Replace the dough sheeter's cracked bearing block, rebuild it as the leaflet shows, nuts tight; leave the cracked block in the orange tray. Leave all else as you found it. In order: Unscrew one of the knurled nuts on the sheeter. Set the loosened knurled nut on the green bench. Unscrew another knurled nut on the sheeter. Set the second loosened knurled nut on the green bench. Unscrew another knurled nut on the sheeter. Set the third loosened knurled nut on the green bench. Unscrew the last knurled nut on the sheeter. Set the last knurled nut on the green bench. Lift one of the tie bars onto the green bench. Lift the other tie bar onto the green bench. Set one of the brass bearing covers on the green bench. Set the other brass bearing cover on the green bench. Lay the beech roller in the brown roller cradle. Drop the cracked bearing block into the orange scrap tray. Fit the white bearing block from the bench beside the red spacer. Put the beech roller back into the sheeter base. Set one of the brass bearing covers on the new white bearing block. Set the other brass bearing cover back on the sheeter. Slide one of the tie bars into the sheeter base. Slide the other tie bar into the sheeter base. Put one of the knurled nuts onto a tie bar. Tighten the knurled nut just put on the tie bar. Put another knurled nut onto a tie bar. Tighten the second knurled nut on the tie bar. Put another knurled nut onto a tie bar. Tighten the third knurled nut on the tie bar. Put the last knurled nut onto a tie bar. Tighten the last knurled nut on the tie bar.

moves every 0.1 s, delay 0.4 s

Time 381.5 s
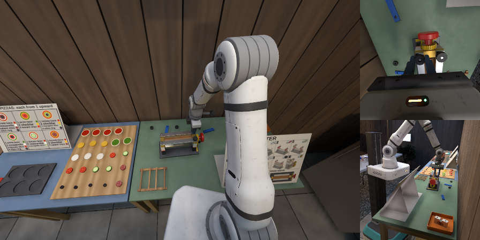C550 R518670368499600500489500401025e530537313

R501501498499564500500
R501501498499564500500
R501501498499564500500
R500501498499563500500
R500501498499563500500
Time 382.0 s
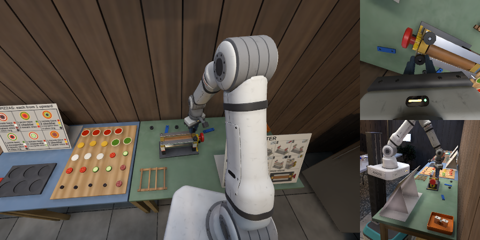C550 R518670368500600501407500464025e529537313

R500501498500563500500
R499501498500564501500
R499501498500564501500
R499501498500564501500
R499501499500563501500
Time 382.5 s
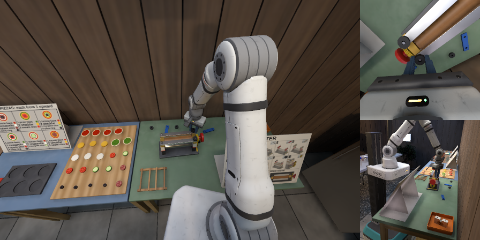C550 R519671368501600500424500565025e529537313

R499501499500563500500
R499501499500563500500
R499501500500564500500
R499501500500558500515
R499501500501528500511
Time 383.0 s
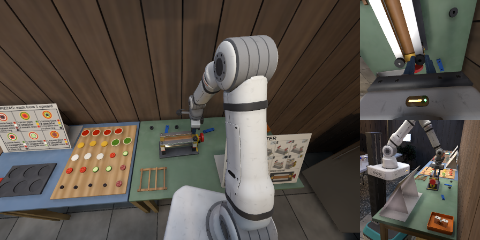C550 R519671368501600500523500597025e529537313

R499500500500492500500
R500499499500461500500
R500499500500445500500
R500500500500437500500
R500500500500435500500
